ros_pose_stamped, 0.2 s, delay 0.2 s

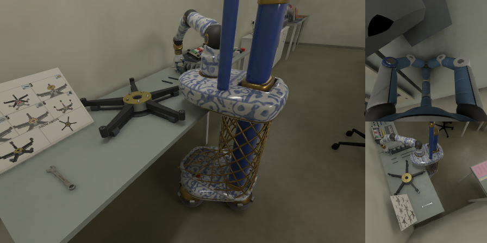R 561 -359 779, 0 0 -100, 85 52 0, 9, tips 0 -12 131, 11 6 131, -11 6 132. Base. Camera -352 842 1296, 50 -66 -56, -81 -58 -3
pose: {position: {x: 0.5606, y: -0.3589, z: 0.7786}, orientation: {x: 0.488, y: 0.873, z: -0.001, w: 0.002}}
gripper: {position: 0.0086}
thumb: {thumb_x: 0.0000, thumb_y: -0.0125, thumb_z: 0.1315}
index: {index_x: 0.0107, index_y: 0.0058, index_z: 0.1315}
middle: {middle_x: -0.0106, middle_y: 0.0062, middle_z: 0.1317}
base: {forward: 0.0000, left: 0.0000, turn_left: 0.000}

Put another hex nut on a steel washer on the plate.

pose: {position: {x: 0.5572, y: -0.3486, z: 0.8031}, orientation: {x: 0.447, y: 0.894, z: -0.001, w: 0.001}}
gripper: {position: 0.0000}
thumb: {thumb_x: 0.0000, thumb_y: -0.0101, thumb_z: 0.1299}
index: {index_x: 0.0069, index_y: 0.0037, index_z: 0.1288}
middle: {middle_x: -0.0063, middle_y: 0.0037, middle_z: 0.1290}
base: {forward: 0.0001, left: 0.0000, turn_left: 0.000}
